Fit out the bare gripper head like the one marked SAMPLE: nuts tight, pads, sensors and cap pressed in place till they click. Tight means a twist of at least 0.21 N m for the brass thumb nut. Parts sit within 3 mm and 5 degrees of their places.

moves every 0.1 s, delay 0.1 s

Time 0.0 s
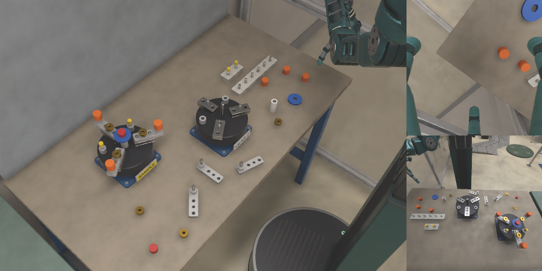C553 R627762547500600500412500547148t500416653i573542653m427542653e609708489

hold
R499500501500499500500t500506500i495497500m505497500
R497500502500497500500t500512500i490494500m510494500
R493500503500494500500t500511500i490494500m510494500
R490500505500491500500t500509500i491495500m509495500
R488500506500488500500t500506500i491495500m509495500
R487499508500486500500t500505500i491495500m509495500
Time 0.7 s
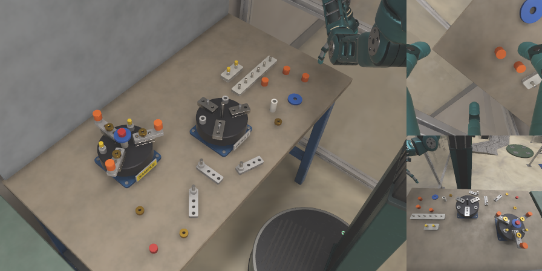C553 R625763548500600500408500540125t500429653i561535653m439535653e608708489

R485499509500485500500t500505500i491495500m509495500
R485499509500485500500t500507500i491495500m509495500
R485500509501485500500t500508500i497498500m503498500
R485500509501485500500t500508500i496498500m504498500
R485499509500485500500t500508500i497498500m503498500
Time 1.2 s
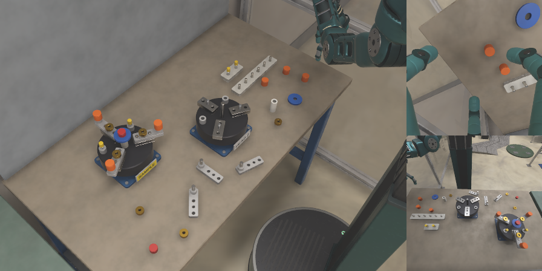C553 R617762552500600500401500514099t500439653i549528653m451528653e604707489

R485499509500485500500t500504500i488493499m512493499
R486499509500485500500t500498500i499499500m501499500
R486500508500484500500t500501500
R485499509501484500500
R485500509501485500500
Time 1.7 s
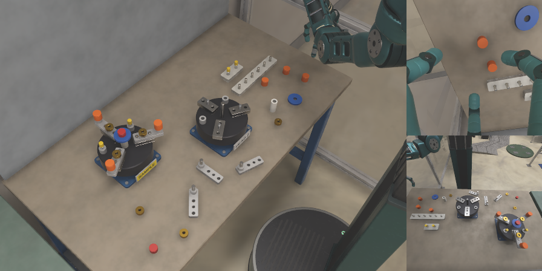C553 R609762557500600499401500486089t500444653i544526653m456526653e600707489

R484499509500485500500
R484499509500485500500
R485499509500485501500
R485500508500485501500
R486500508501486500500
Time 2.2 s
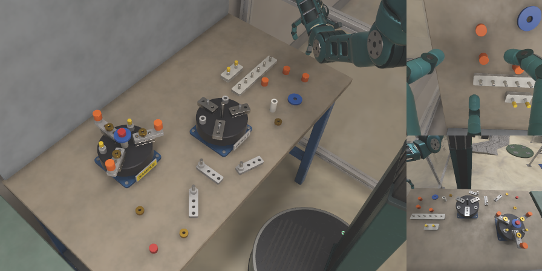C553 R601762562500600500409500459090t500446653i546527653m454527653e597706490

R488500507501488500500
R491500506500490500500
R493500505500493500500
R496500503500496500500
hold
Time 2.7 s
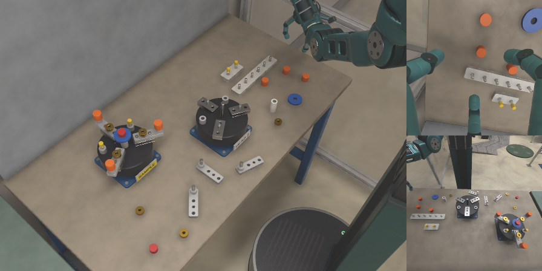C553 R596762565500600500419500441090t500446653i546527653m454527653e594704491

hold
hold
R498500500500498500500t500506500i495497500m505497500
R495500502500495500500t500511500i490494500m510494500
R491499504500492500500t500512500i490494500m510494500
R488499506501490501500t500512500i490494500m510494500
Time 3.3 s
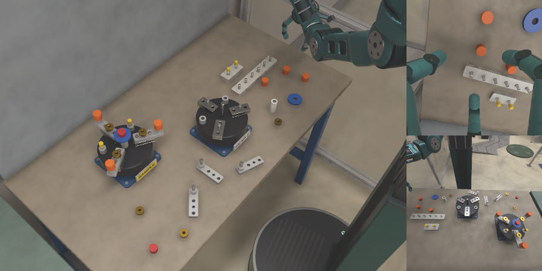C553 R594762566500600500422500437080t500452653i542524653m458524653e594704491

R485499508501488500500t500513500i489494500m511494500
R484499509500485500500t500513500i489494500m511494500
R482498509500484500500t500513499i489493499m511493499
R483499509500484500500t500512499i489493499m511493499
R483500509501485501500t500506500i495497500m505497500
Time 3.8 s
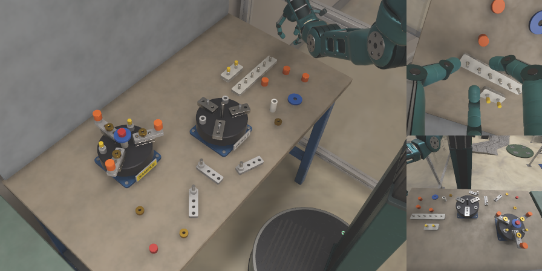C553 R587761570500600500439500421042t500472653i526515653m474515653e592702492

R483499510501485501500t500504500i496498500m504498500
R483499509500484500500t500503499i496498499m504498499
R483499509500484500500t500511495i486492493m514492493
R484499508501486500500t500501499i498499499m502499499
R487499506501489501500t500506497i492495496m508495496
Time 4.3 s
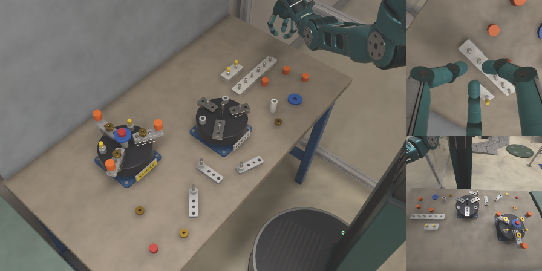C553 R577761575500600500464500407019t500482651i516509651m484509651e589697495

R490499504500492501500t500494503i505503504m495503504
R494499503500494500500
R497499502
R499500501
hold
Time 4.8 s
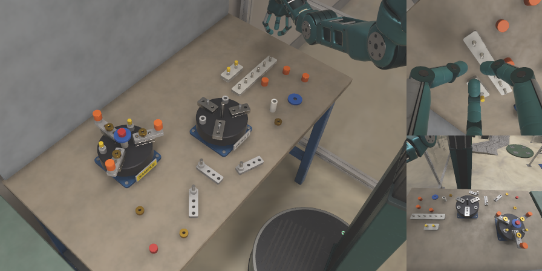C553 R573761577500600500477500403022t500480652i516509652m484509652e587694497

hold
hold
R500504500e500505499
R500511500e500512499
R500519500e500520499
R500524500e500522500
